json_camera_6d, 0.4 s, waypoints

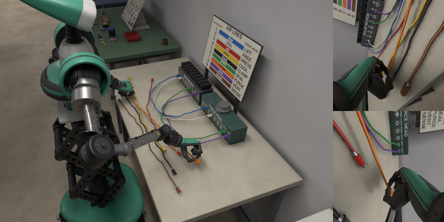R 138 227 1237, 43 90 8, 75 -41 52, 0, tips 18 35 106, 18 56 108, 7 45 65, -10 42 58, -22 41 52. L -250 -98 1718, -11 40 91, -97 15 -18, 0, tips 18 -38 105, 19 -56 106, 6 -45 63, -10 -42 57, -22 -42 51. Base. Camera 982, 0 -79 -61
{"right": {"position": [0.138, 0.227, 1.237], "rotation": [-0.503, 0.162, 0.849, 0.750, -0.407, 0.522], "gripper": 0.000, "thumb": [0.018, 0.035, 0.106], "index": [0.018, 0.056, 0.108], "middle": [0.007, 0.045, 0.065], "ring": [-0.010, 0.042, 0.058], "little": [-0.022, 0.041, 0.052]}, "left": {"position": [-0.250, -0.098, 1.718], "rotation": [0.212, 0.903, -0.373, -0.972, 0.154, -0.180], "gripper": 0.000, "thumb": [0.018, -0.038, 0.105], "index": [0.019, -0.056, 0.106], "middle": [0.006, -0.045, 0.063], "ring": [-0.010, -0.042, 0.057], "little": [-0.022, -0.042, 0.051]}, "base": [0.000, 0.000, 0.000]}

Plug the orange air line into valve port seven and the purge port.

{"right": {"position": [0.140, 0.228, 1.235], "rotation": [-0.500, 0.166, 0.850, 0.752, -0.404, 0.521], "gripper": 0.001, "thumb": [0.018, 0.042, 0.103], "index": [0.020, 0.049, 0.105], "middle": [0.007, 0.044, 0.064], "ring": [-0.010, 0.043, 0.056], "little": [-0.021, 0.041, 0.052]}, "left": {"position": [-0.281, -0.136, 1.772], "rotation": [0.213, 0.905, -0.369, -0.971, 0.154, -0.183], "gripper": 0.000, "thumb": [0.018, -0.042, 0.104], "index": [0.020, -0.052, 0.105], "middle": [0.006, -0.045, 0.063], "ring": [-0.010, -0.042, 0.057], "little": [-0.021, -0.041, 0.052]}, "base": [0.000, 0.000, 0.001]}
